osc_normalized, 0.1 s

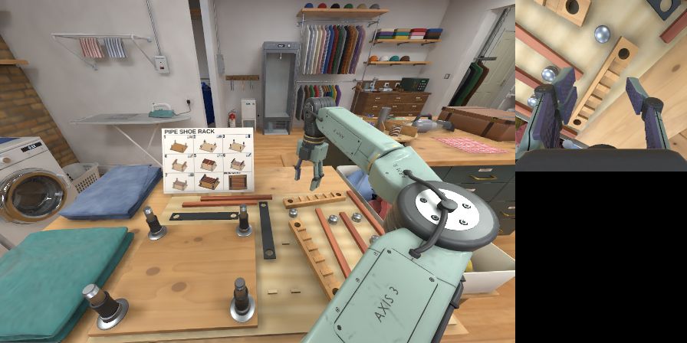R 676 -355 157, -1 1 -100, 92 40 0, 63. Base. Camera 241 -28 510, 81 -26 -52, -31 -95 0

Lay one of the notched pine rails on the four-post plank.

[0.040, -0.121, -0.073, 0.000, -0.001, -0.215, -0.04, 0.000, 0.000, 0.000]
